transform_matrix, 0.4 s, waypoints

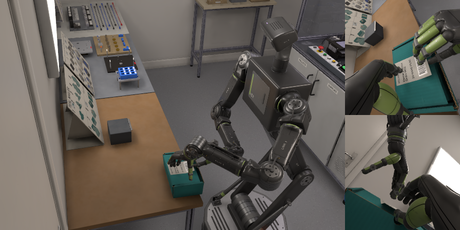R 425 96 96, 89 2 -45, 45 -2 89, 19, tips 16 31 124, 21 65 125, 4 65 125, -13 66 122, -28 68 110. L 494 151 118, 6 15 -99, -25 96 13, 96, tips 15 12 123, 21 -104 125, 4 -106 125, -12 -107 122, -28 -104 102. Base. Camera 908 1225 1278, -25 -76 -60, -96 28 4
right matrix: -0.007 0.454 0.891 0.425 1.000 -0.022 0.019 0.096 0.029 0.891 -0.453 0.096; gripper: 0.019; thumb: 0.016 0.031 0.124; index: 0.021 0.065 0.125; middle: 0.004 0.065 0.125; ring: -0.013 0.066 0.122; little: -0.028 0.068 0.110
left matrix: -0.967 -0.248 0.058 0.494 -0.237 0.960 0.146 0.151 -0.092 0.127 -0.988 0.118; gripper: 0.096; thumb: 0.015 0.012 0.123; index: 0.021 -0.104 0.125; middle: 0.004 -0.106 0.125; ring: -0.012 -0.107 0.122; little: -0.028 -0.104 0.102
base: 0.000 0.000 0.000

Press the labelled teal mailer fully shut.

right matrix: -0.007 0.458 0.889 0.426 1.000 -0.019 0.017 0.096 0.025 0.889 -0.457 0.093; gripper: 0.032; thumb: 0.013 0.017 0.126
left matrix: -0.967 -0.247 0.058 0.486 -0.237 0.961 0.146 0.149 -0.092 0.127 -0.988 0.111; thumb: 0.014 0.012 0.123; index: 0.021 -0.107 0.124; middle: 0.004 -0.106 0.126; little: -0.028 -0.105 0.102
